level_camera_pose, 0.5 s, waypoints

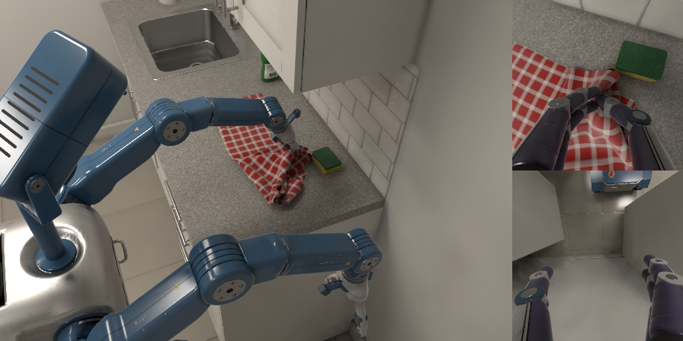R 202 1080 581, 0 100 0, -38 0 93, 126, tips 0 -75 146, 12 74 147, -12 74 147. L 99 1101 1175, 30 89 35, 65 8 -75, 0, tips 0 7 146, 12 -4 148, -12 -6 148. Camera 2095, -1 72 69, 100 2 0
R551770395500600500462500593126t500500500i500500500m500500500 L525775544530589535565508425000t500500500i500500500m500500500

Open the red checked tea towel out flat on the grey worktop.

L523772542529590534565508424000t500481490i500516492m500516492
